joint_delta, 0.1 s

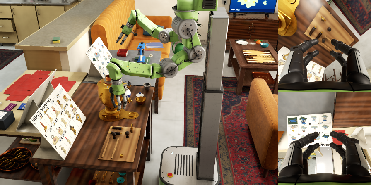R joints 30 -8 74 53 160 107 32, 608 -420 351, 52 -2 -85, 5 100 0, 30, tips 18 -23 147, 18 23 147, -18 23 147, -18 -23 146. L joints 21 -23 73 55 49 -136 -21, 457 345 225, -5 2 -100, -64 77 5, 32, tips 19 24 147, 18 -24 147, -18 -24 147, -18 24 147. Torso joints 841. Base. Camera 106 1730 1111, 14 -86 -49, -99 -15 -2

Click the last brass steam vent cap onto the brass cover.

R500500500500500500500499t500501500i500500500m500501500r500500500 L561518409549412615413501t500500500i500500500m500500500r500499500 B500500500
